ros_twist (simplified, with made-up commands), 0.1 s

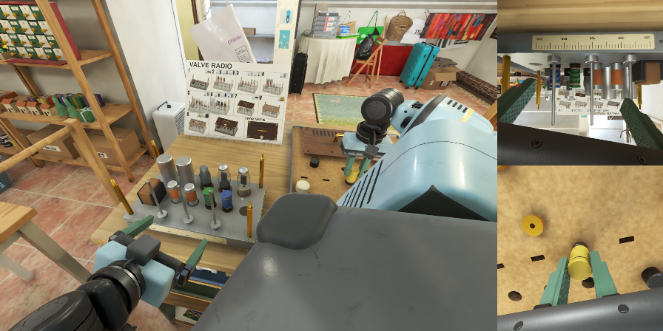R 173 -629 904, 0 0 -100, 91 42 0, 26. L 411 -170 955, 33 -83 -45, 94 26 20, 110. Base. Head -55 40. Camera 164 -70 1317, 44 -63 -64, -82 -57 0

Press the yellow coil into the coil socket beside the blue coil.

right_twist: {linear: {x: 0.000, y: 0.000, z: 0.000}, angular: {x: 0.00, y: 0.00, z: 0.00}}
right_gripper: {position: 0.019}
left_twist: {linear: {x: 0.000, y: 0.000, z: 0.000}, angular: {x: 0.00, y: 0.00, z: 0.00}}
left_gripper: {position: 0.110}
cmd_vel: {linear: {x: 0.000, y: 0.000}, angular: {z: 0.00}}
head: {pan: 0.00, tilt: 0.00}
